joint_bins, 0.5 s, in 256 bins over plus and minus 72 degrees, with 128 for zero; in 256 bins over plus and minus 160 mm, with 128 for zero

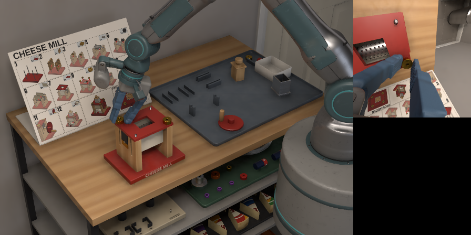R joints -42 36 102 18 25 51, 476 443 158, 15 31 -94, 39 86 34, 24. Torso joints 269. Base. Camera -759 1073 1165, 67 -45 -59, -56 -83 1

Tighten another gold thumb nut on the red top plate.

127 128 129 120 126 144 0 128 128 128 128
